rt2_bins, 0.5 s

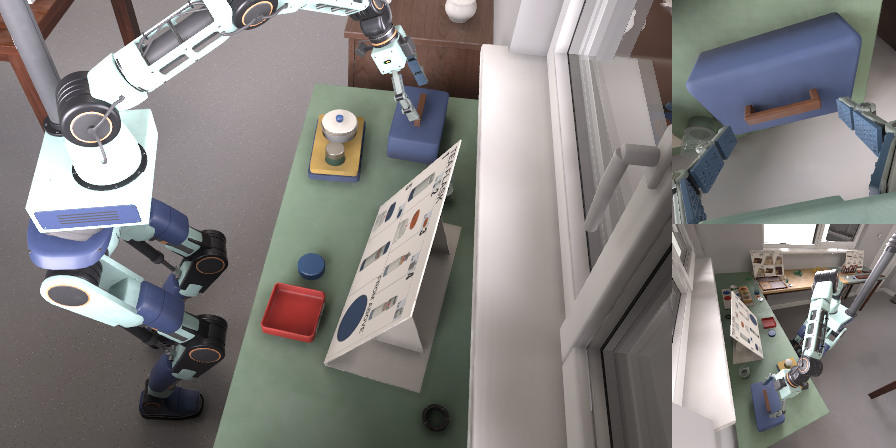R 723 239 113, 47 -18 -86, 33 94 -2, 126. Base. Camera 400 -955 1152, 6 62 -78, 99 -10 0

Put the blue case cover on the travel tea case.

0 132 126 112 128 128 128 21 128 128 128
